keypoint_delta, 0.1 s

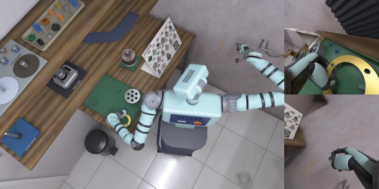R 565 1188 734, 1 97 26, 3 -26 97, 0, tips 28 65 80, 24 92 102, 4 34 54. L -270 1542 391, 0 100 -1, -60 0 -80, 0, tips 15 -33 90, 17 -42 91, 5 -37 57. Base. Camera 2351, -8 93 35, 100 8 0

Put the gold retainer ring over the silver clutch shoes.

R500500500t500500500i500500500m500500500 L502494506495499484500501491t500497498i500503499m500500499 B500500500
